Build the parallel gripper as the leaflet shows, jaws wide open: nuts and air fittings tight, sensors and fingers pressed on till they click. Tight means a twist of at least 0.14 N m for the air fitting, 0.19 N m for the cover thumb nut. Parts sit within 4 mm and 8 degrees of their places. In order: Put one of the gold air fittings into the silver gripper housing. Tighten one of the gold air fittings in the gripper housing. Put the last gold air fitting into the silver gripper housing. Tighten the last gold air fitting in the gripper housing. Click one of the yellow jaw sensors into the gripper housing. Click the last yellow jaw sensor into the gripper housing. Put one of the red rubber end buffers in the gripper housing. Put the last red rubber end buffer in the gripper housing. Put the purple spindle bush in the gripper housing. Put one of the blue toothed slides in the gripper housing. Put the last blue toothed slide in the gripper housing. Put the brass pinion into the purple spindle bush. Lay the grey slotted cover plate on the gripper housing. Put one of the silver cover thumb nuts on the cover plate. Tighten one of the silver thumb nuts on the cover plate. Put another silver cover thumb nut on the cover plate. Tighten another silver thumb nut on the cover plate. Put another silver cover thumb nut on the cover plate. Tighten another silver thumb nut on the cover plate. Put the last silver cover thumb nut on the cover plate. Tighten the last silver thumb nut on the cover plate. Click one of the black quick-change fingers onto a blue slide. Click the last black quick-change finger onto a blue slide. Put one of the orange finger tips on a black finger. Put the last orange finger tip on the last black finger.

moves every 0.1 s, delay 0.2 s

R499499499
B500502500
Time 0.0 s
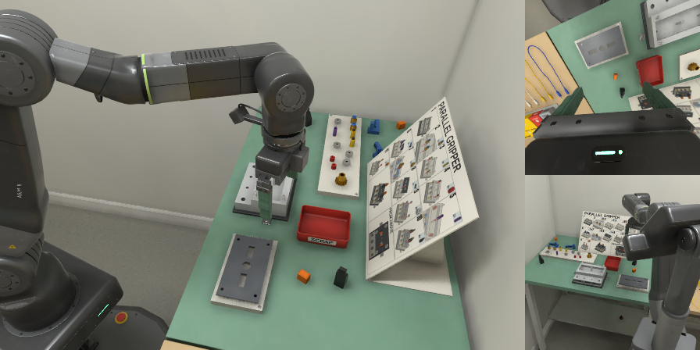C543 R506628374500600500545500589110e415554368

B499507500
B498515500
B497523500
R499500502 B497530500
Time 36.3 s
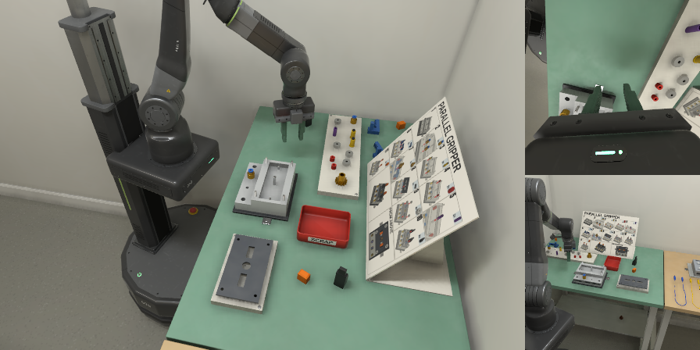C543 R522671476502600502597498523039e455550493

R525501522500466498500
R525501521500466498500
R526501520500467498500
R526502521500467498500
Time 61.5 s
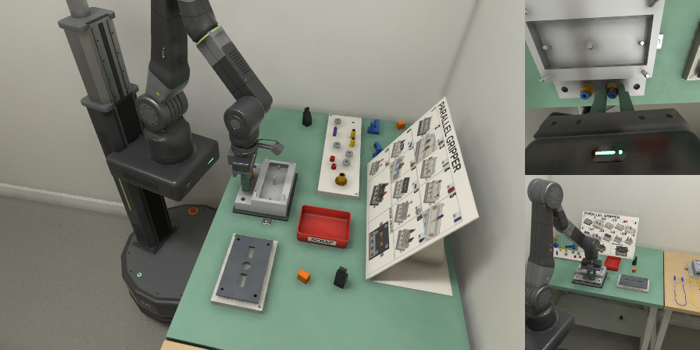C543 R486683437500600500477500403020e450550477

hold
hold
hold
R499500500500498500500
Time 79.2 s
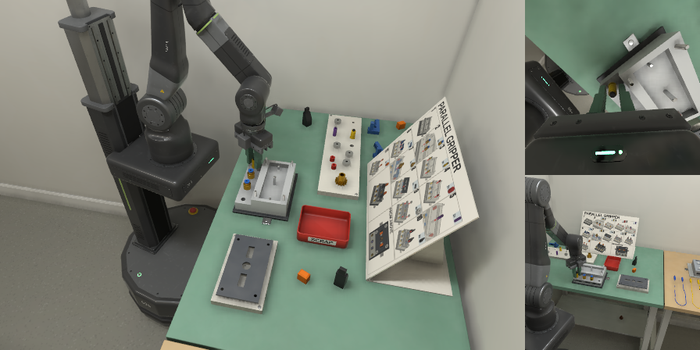C543 R491681459499600500569500428022e446548487

R525459514500493500511
R541474522500491500500
R551491526500490500500
R555503528500489500500
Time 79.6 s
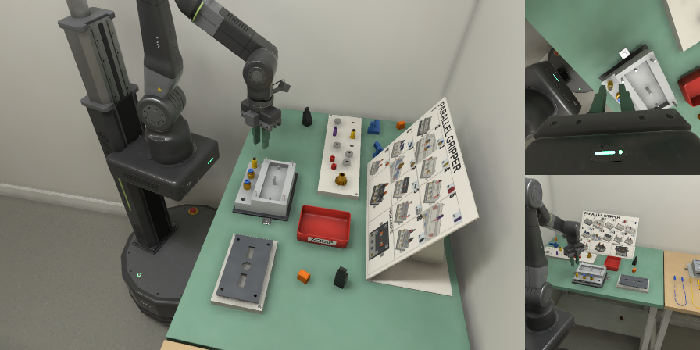C543 R499664463500600500574499433022e434545491

R555507528501488500500
R555507528501488500500
R555507528500487499500
R554509528500487499500
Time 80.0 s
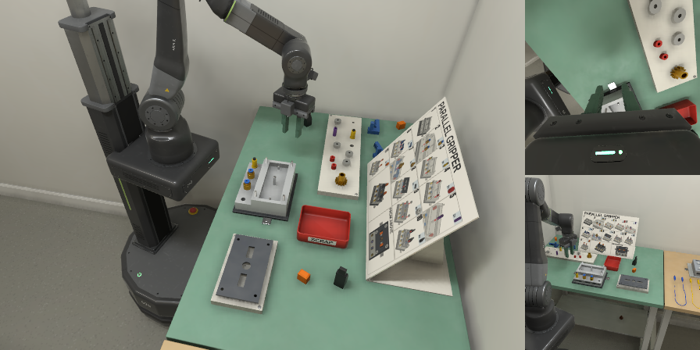C543 R522665475499600500584500446033e449548493

R554510529501488500500
R556510527501488500500
R556510526500488499500
R554510525500490499500
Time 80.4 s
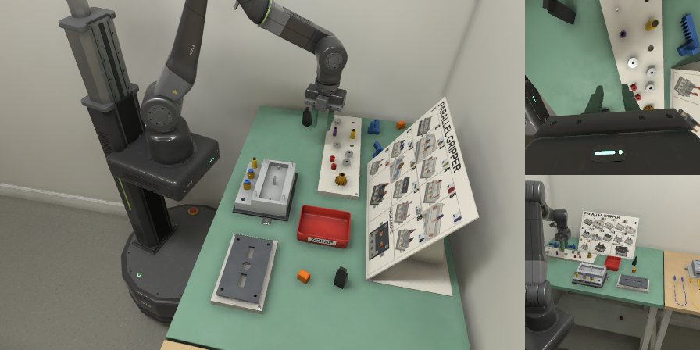C543 R546668487499600500593501463033e469555497

R550510524501491499500
R537513518501494499500
R522514512500496499500
R509510506
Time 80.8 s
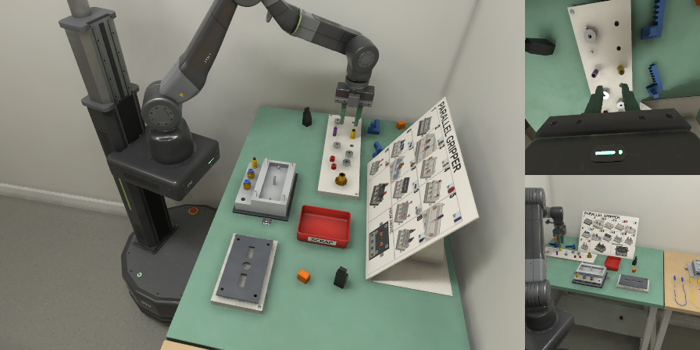C543 R569673498499600500597501477033e487567503

R502506502
hold
hold
hold
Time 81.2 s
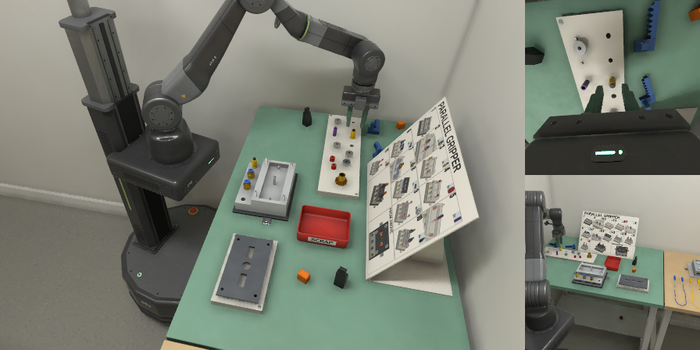C543 R573677501500600500598500479033e492572505

hold
hold
R498499499
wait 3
R498510499
R498520499
R498522500
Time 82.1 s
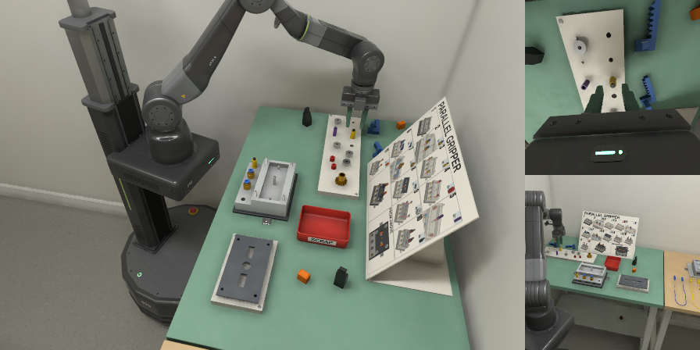C543 R573677500500600500598500479033e492572505

R498517500
R498508500
hold
hold
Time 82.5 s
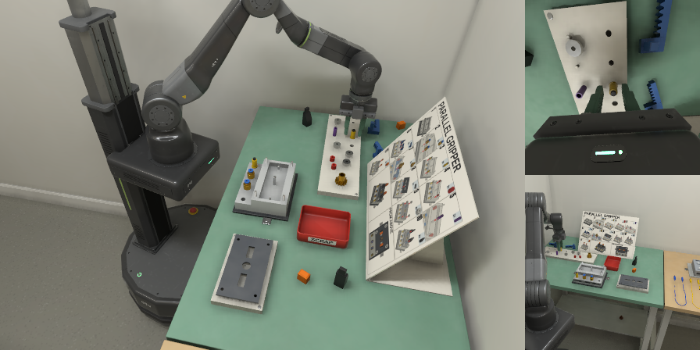C543 R572686500500600500598500479033e495575505

R499499499500500500467
hold
hold
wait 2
R498500500
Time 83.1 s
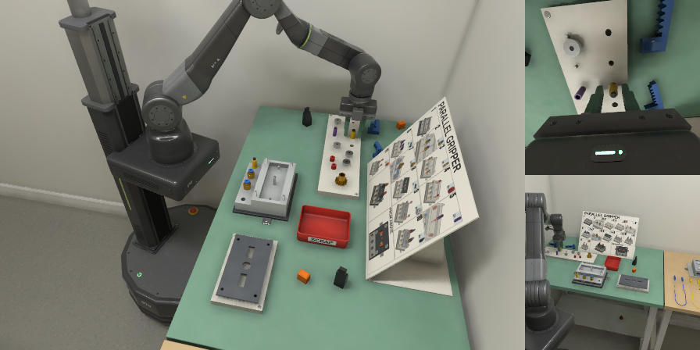C543 R573686500500600500598500479033e496575505

hold
hold
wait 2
R498489500
R494479498
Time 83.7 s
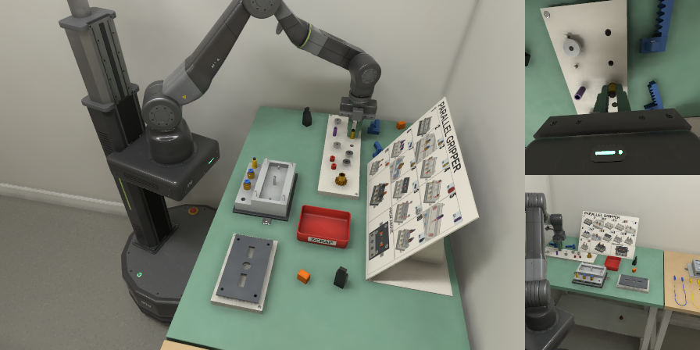C543 R573686500500600499598500479013e496575505

R480474487501503500500
R466475473500506500500
R456478463500509500500
R452482459500510500500
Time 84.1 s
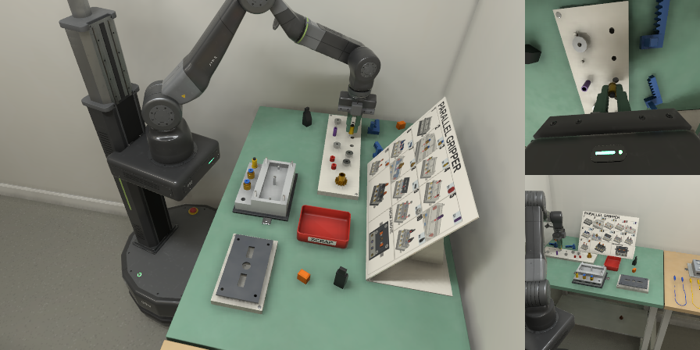C543 R569680498500600500597500478013e491571504

R451483458500511500500
R450482459500512501500
R450482460500513501500
R449483459499513501500
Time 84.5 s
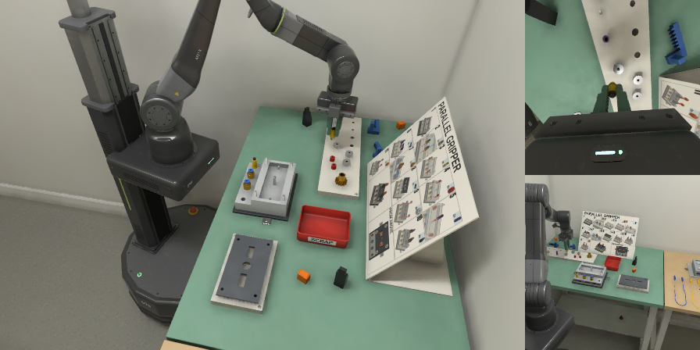C543 R550671481501600500593500464013e475559496

R449484457499513500500
R449483456500513500500
R450482457500514501500
R450482458499514501500
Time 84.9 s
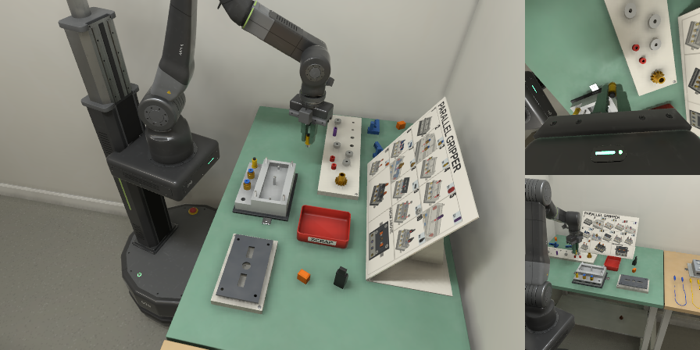C543 R528664463501600500584500446013e458551489

R450483458499513501500
R450486458499513501500
R450495458499512501500
R452507460499511500500
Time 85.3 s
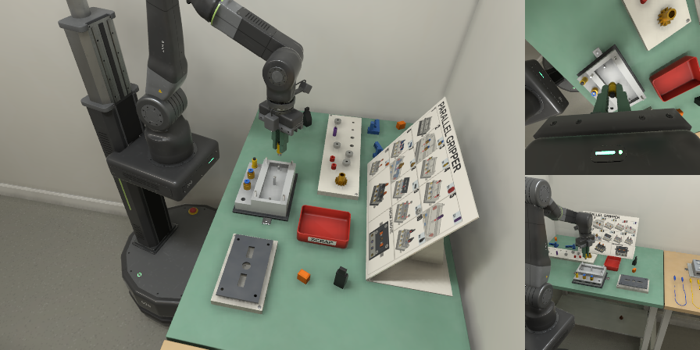C543 R506657445500600501572500430013e442547486

R462527468500510500500
R475544478500509501500
R488546488499507501500
R496536495499504501500
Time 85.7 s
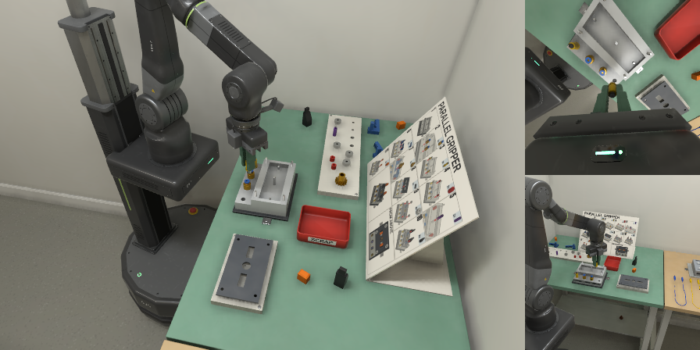C543 R487661429501600501559500419013e437546483

R499520499
R500508500
R499502500
R500501500
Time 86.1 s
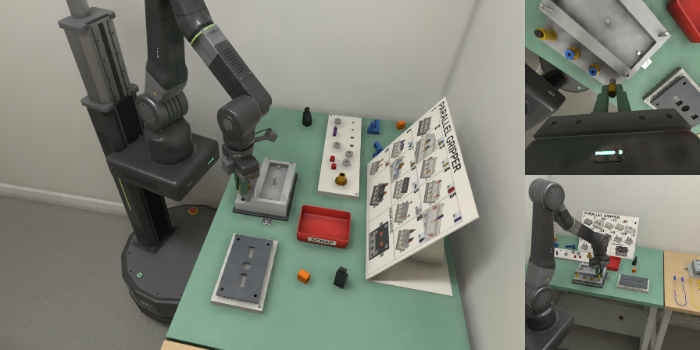C543 R484676425499600500553501415013e446549475

R500501501
hold
hold
hold
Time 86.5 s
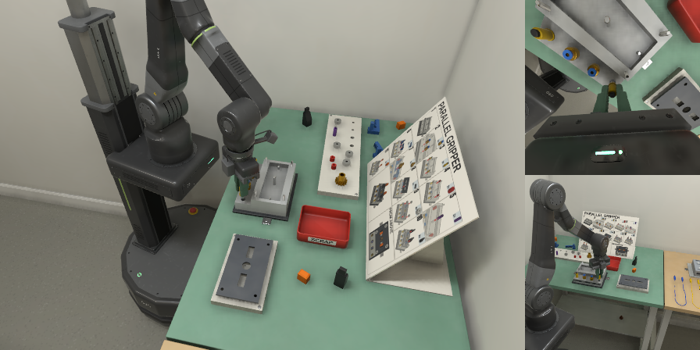C543 R484677425500600500553500415013e447549474

hold
hold
R500500501
hold
R500500501
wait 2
R500500501
R499502500
R499504500
R500505500
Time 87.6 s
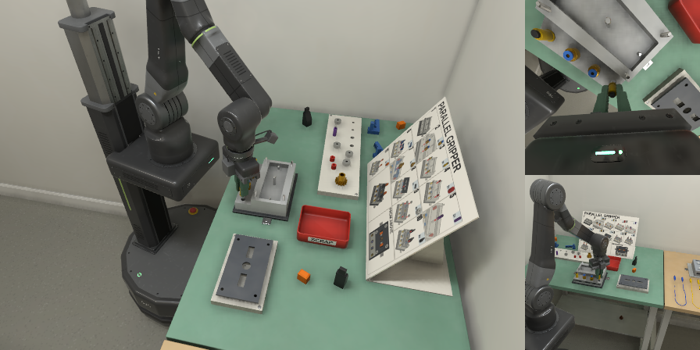C543 R484677425500600500553500415013e447549474

R500505501
R500505501
R499505501
R499505501
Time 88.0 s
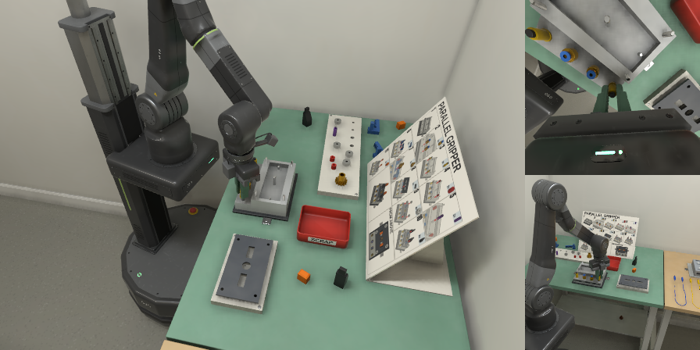C543 R484679425500600500553500415013e448550473

R500505501
R500505501
R500506501
hold
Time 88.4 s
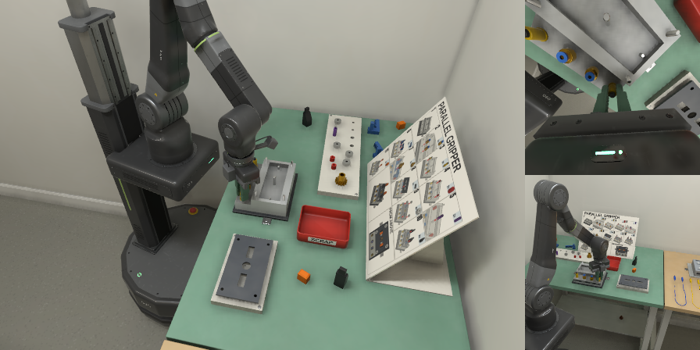C543 R484682425500600500553500415013e450551472

R500499501500500500500
hold
hold
hold
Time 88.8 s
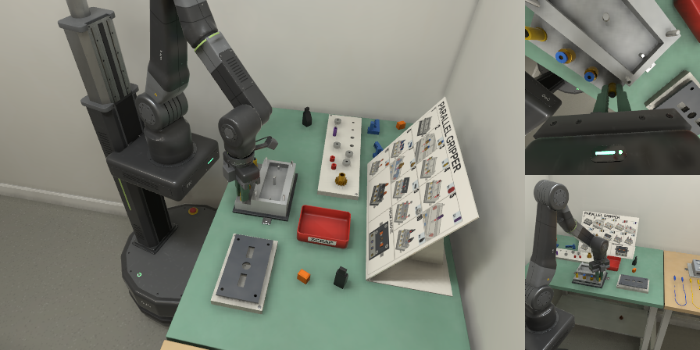C543 R484682425499600500553500415013e450551472

hold
hold
R500499501500500499514
R499499501500500499509
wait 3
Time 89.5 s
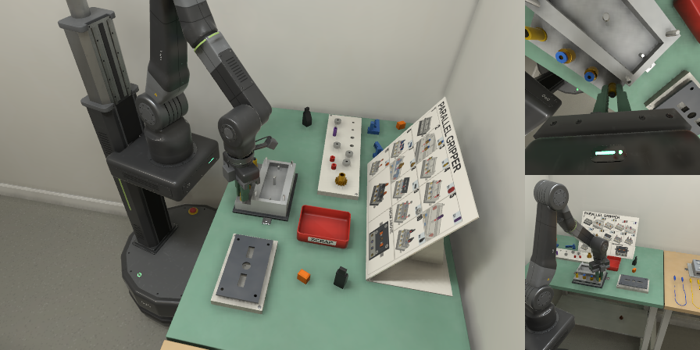C543 R484682425500600500553500415013e450551472

R500499501
hold
hold
R500483500
R503466501500500500511
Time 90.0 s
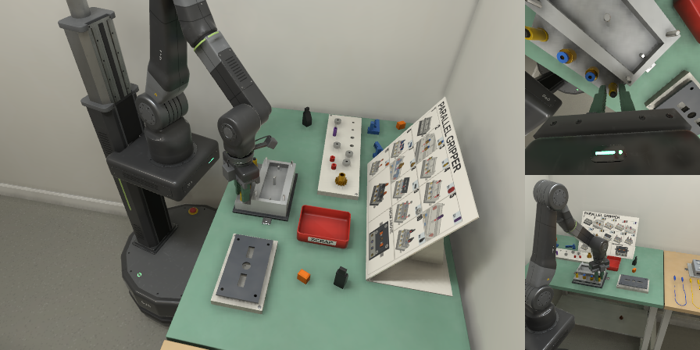C543 R484681425500600500553500415022e450551472

R513458508500495500500
R526462516500490500500
R541478522500486500500
R550496526500483500500
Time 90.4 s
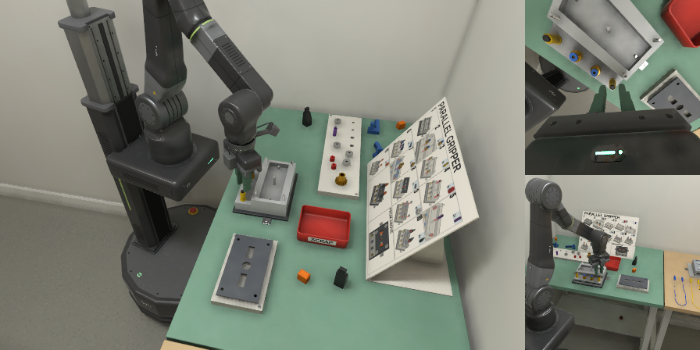C543 R486670427500600500555500417022e443548478

R554507528500482500500
R555512529501481500500
R555514529501480500500
R555515529500480500500
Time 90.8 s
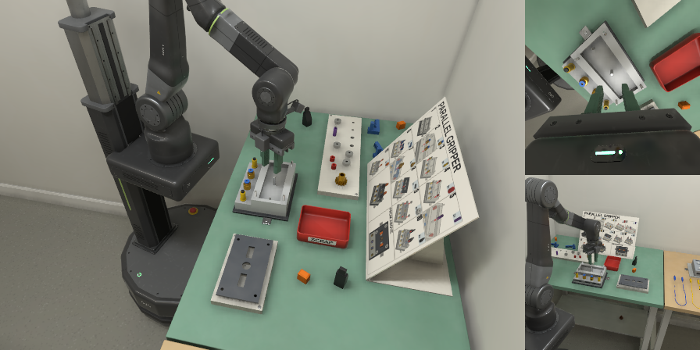C543 R506665437500600499573500432033e449549482

R554515530500481499500
R553516530501481499500
R551516528501483499500
R547516524500486499500
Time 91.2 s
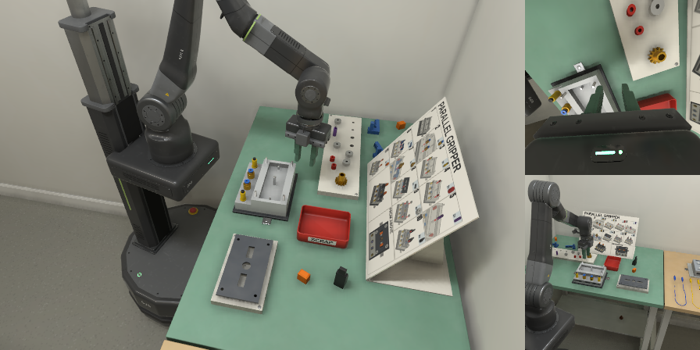C543 R530671450499600499590500456033e466555483

R534517518500490499500
R520517511500494499500
R508512504
R501506501
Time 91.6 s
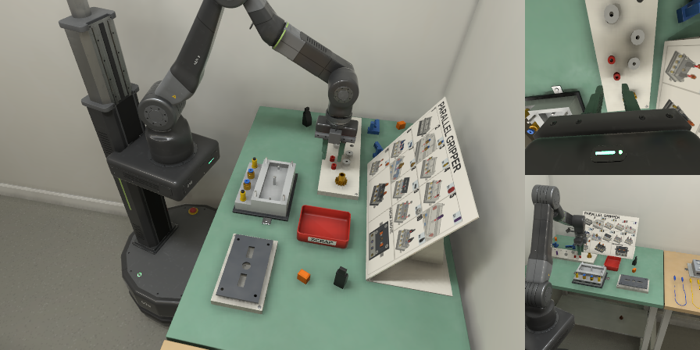C543 R550678461499600500597500476033e481563486

R499502500
hold
R499500500500499500500
hold
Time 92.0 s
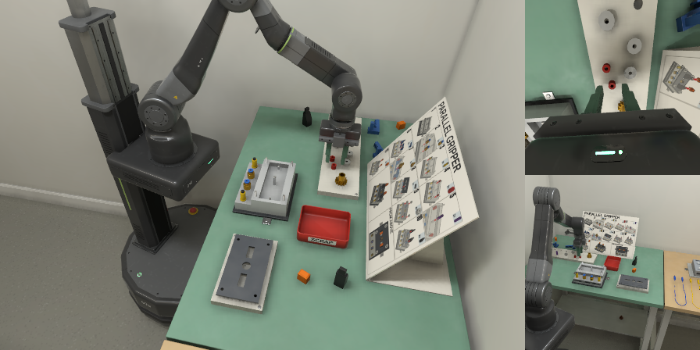C543 R552682462500600500598500478033e484565487

hold
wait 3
R499499499
hold
hold
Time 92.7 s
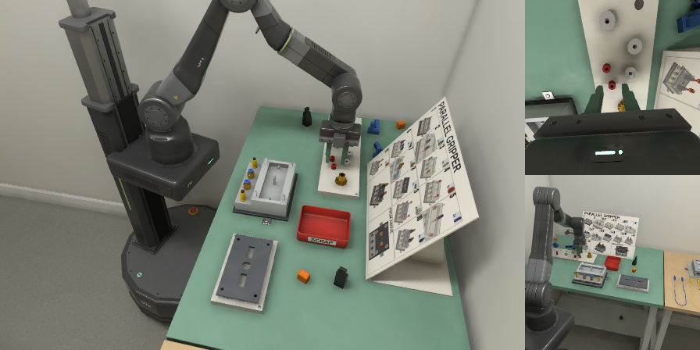C543 R552682462500600500598500479033e484565487

hold
R498506498
R497512497
R498512498
R498509499
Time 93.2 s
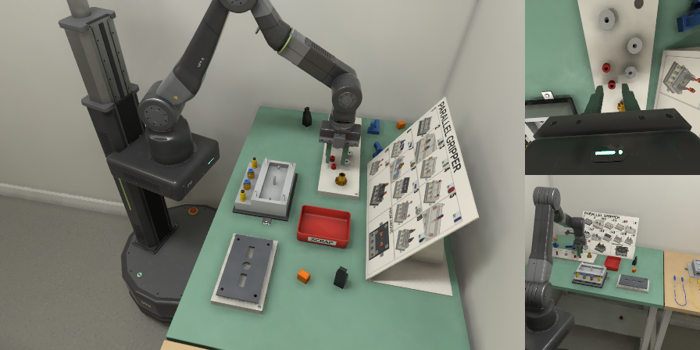C543 R552683461500600499598500479033e485565486

hold
hold
R499499500
R499499500500500500467
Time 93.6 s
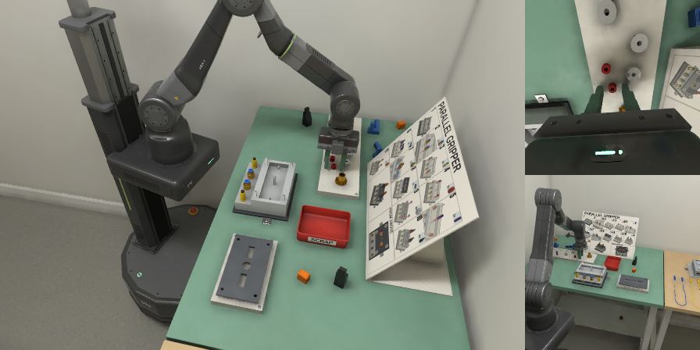C543 R551687461500600500598500479033e487567486

hold
hold
hold
hold
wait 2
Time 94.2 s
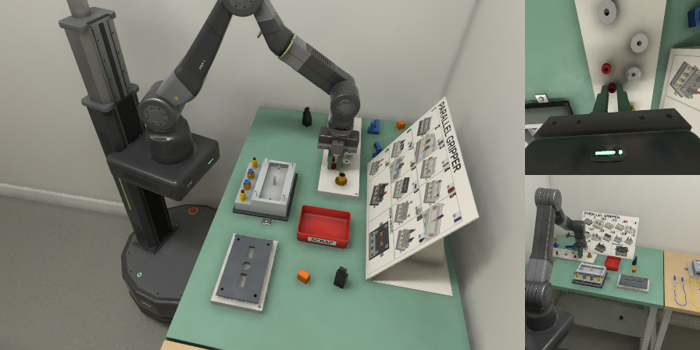C543 R551687461500600499598500479014e487567486

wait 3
R499491500
R497481500
R486473498
R473471496
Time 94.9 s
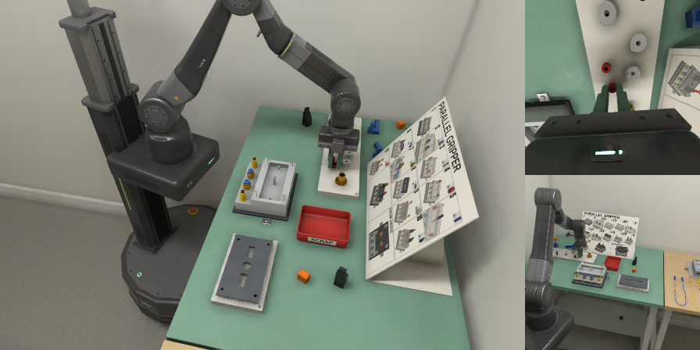C543 R551685461500600499598500479013e486567486

R460474494
R450479493
R445482492
R444485491
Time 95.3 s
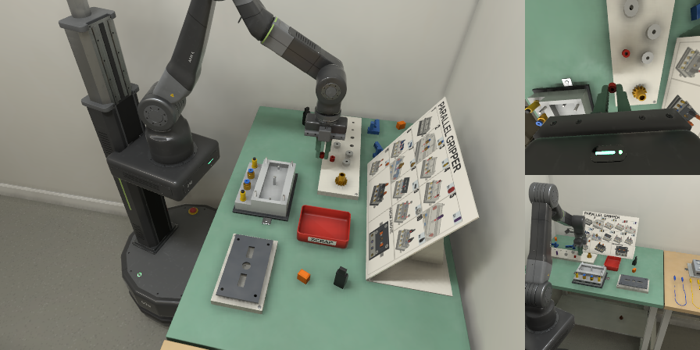C543 R538674459500600500598500479013e473558486

R446493491
R451502493
R467512496
R484518498
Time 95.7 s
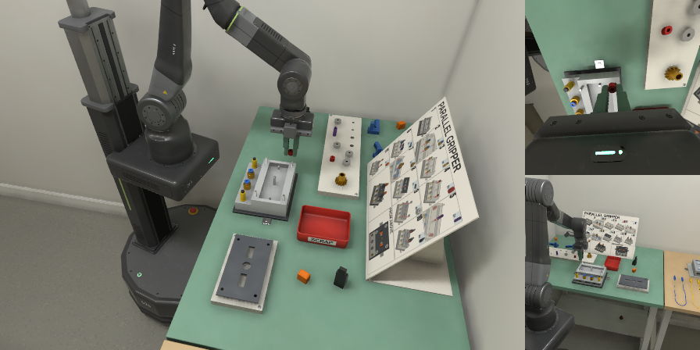C543 R515669455501600500598499479013e454550487

R495515499
R499507499
R499502499
R499501499
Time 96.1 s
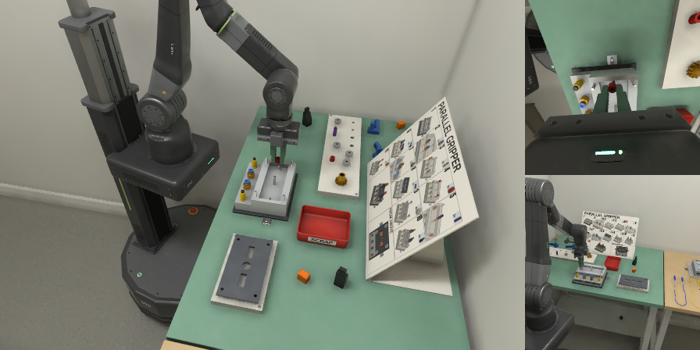C543 R509675454500600500598500479013e453549486

hold
R500500500
hold
hold
hold
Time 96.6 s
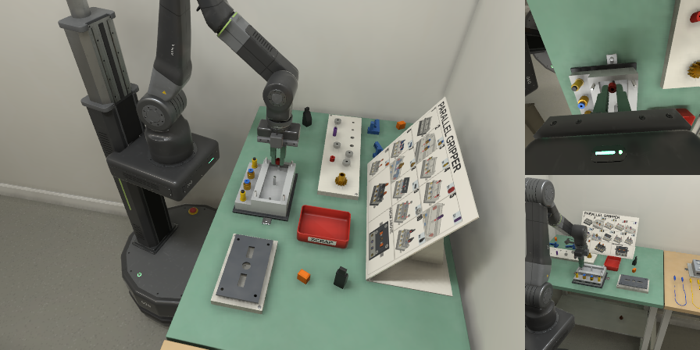C543 R509676454500600500598500479013e454550485

R500500499
R501502498
R501504498
R500505499
R499505500
R499503500
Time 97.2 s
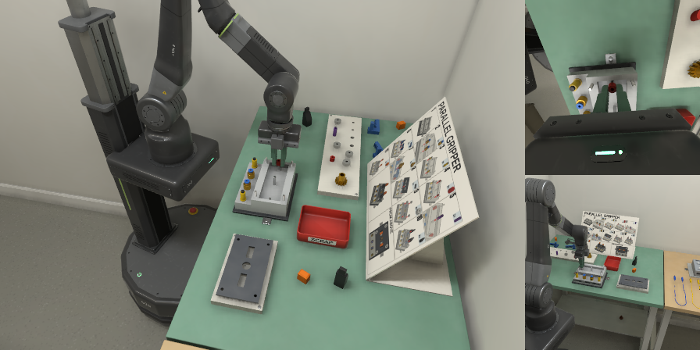C543 R509677453500600500598500479013e455550485

R500501500
R500501501
R499501502
hold
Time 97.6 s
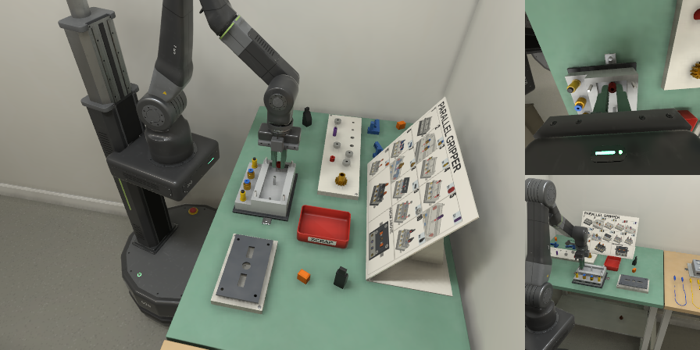C543 R509678453500600500598500479013e456551485

R498500500
hold
R499501499
hold
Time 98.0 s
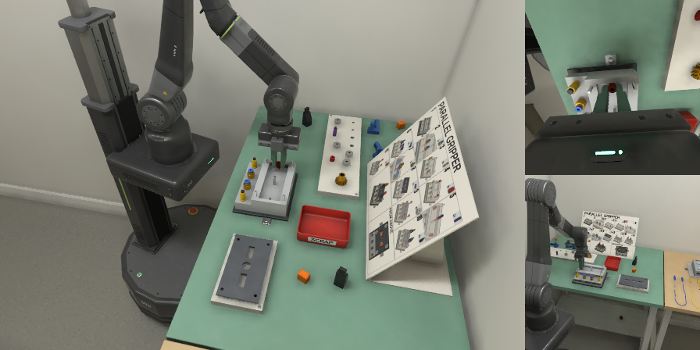C543 R509679453500600499598500479013e456551485

R499501499
R499501500
R499503500500501500500
R499504500
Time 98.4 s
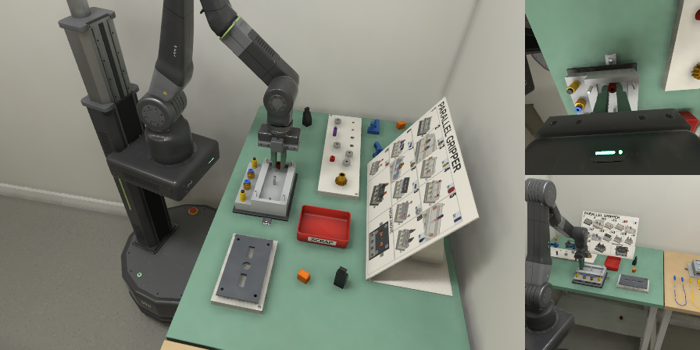C543 R509679453500600500598500479013e457551484

R500505500500500500500
R500506500
R500506500
R500505500
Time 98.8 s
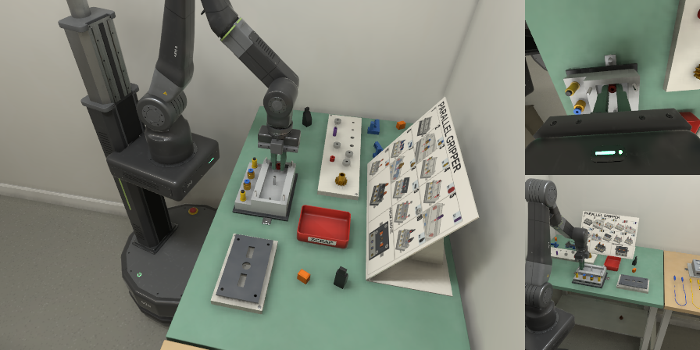C543 R509681453500600500598500478013e458551484

R500500500
hold
R499500500
hold
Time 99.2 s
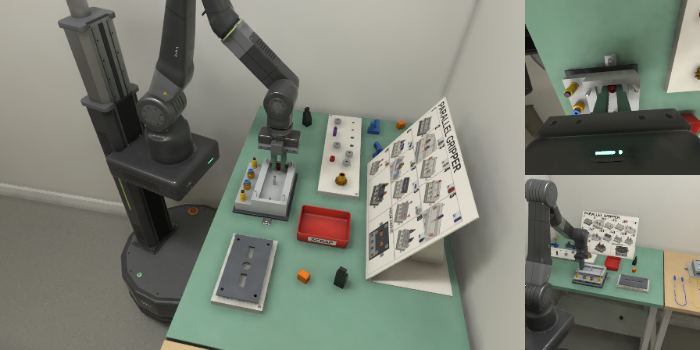C543 R509681453500600500598500479013e459552484

hold
hold
R499500500500500500514
R499500500500500500508
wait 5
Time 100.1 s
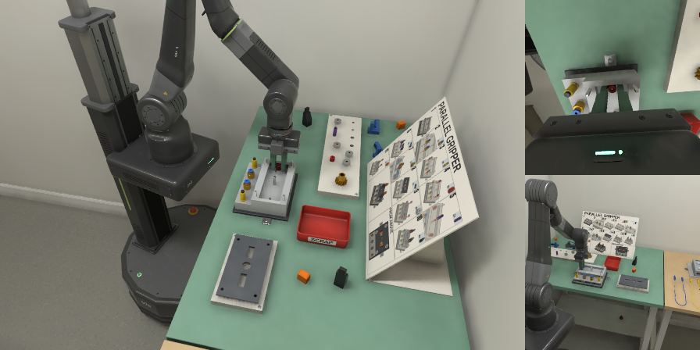C543 R509681453500600500598500479021e458552484

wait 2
R499497500
R499488500
R500477501500499500500
R506465503500495500500
R515459507500490500512
